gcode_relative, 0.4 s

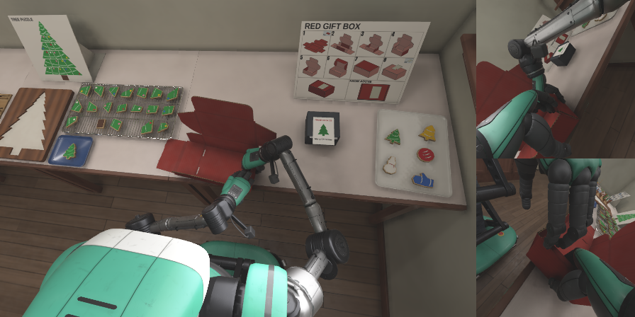R 468 -121 824, 0 -9 -100, -7 99 -9, 3, tips 18 43 122, 20 62 124, 4 60 124, -12 57 120, -27 63 110. L 368 -89 896, 22 10 -97, -88 45 -15, 78, tips 15 1 124, 22 -90 126, 4 -94 126, -12 -95 122, -28 -96 107. Base. Camera 149 -210 1764, 36 16 -92, 13 -98 -12

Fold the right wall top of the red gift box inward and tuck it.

T1 G91 G1 X0.0 Y0.0 Z0.0 A0.0 B0.0 C0.0 S0.0
T1 M100 (index) 0.5 -2.1 -1.0
T1 M100 (middle) -0.3 -1.2 -0.1
T1 M100 (little) 0.1 -1.4 0.0
T2 G91 G1 X17.4 Y49.3 Z24.4 A0.9 B4.6 C-12.0 S79.7
T2 M100 (index) 0.5 -7.9 -0.9
T2 M100 (middle) -2.2 1.8 0.1
